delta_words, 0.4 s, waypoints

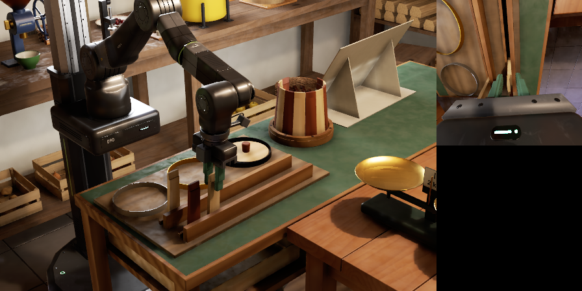R -40 802 1394, -6 100 7, 67 9 -74, 27. Base. Camera 936, -2 45 89, 100 4 0

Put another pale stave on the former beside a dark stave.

R left 2 down 26 away 2 tipaway 0 close 27 B500500500
